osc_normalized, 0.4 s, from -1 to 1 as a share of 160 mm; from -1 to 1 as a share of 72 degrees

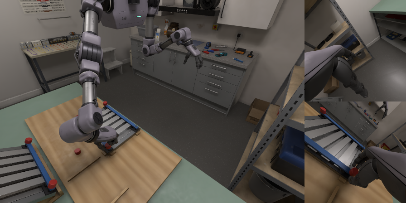R 442 -514 69, 1 -1 -100, -5 100 -1, 32, tips 15 23 124, 23 70 125, 5 70 125, -11 40 66, -27 38 59. L 410 260 213, 0 0 -100, -100 0 0, 96, tips 15 12 123, 26 -105 124, 5 -106 125, -16 -106 122, -40 -102 103. Base. Camera 870 -701 634, -53 61 -60, 75 66 2

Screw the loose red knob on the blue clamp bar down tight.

[0.006, -0.006, -0.001, 0.002, -0.001, -0.128, 0.55, 0.000, 0.032, 0.000, -0.001, -0.031, 0.000, 0.000, -0.035, 0.002, 0.000, 0.000, 0.000, 0.000, 0.000, 0.000, 0.000, 0.000, 0.000, 0.000, 0.000, 0.000, -1.00, 0.000, 0.000, 0.000, 0.000, 0.000, 0.000, 0.000, 0.000, 0.000, 0.000, 0.000, 0.000, 0.000, 0.000, 0.000, 0.000, 0.000, 0.000]
